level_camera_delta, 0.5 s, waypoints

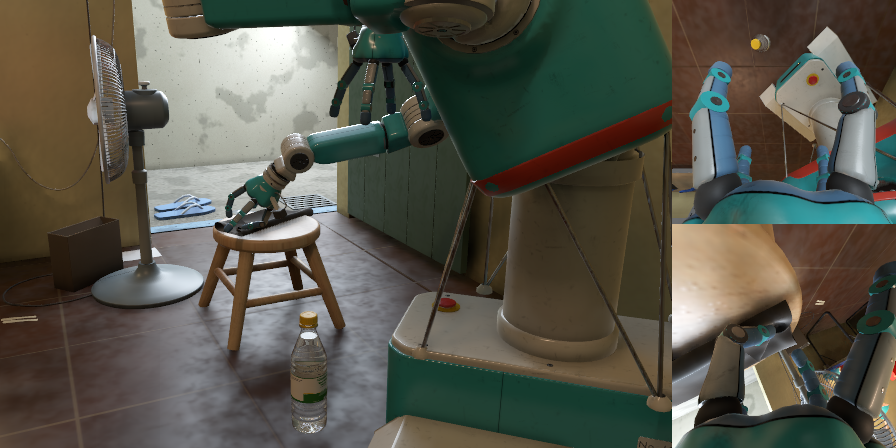R -222 402 1385, -65 75 12, -74 -66 12, 30, tips 0 -22 123, 96 0 108, 0 22 123, -96 0 108. L 67 109 975, 0 100 0, 33 0 94, 126, tips 0 73 123, 73 0 123, 0 -73 123, -73 0 123. Camera 670, 0 28 96, 100 -1 0

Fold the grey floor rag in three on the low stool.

R494501506500500500499t500500500i500500500m500500500r500500500
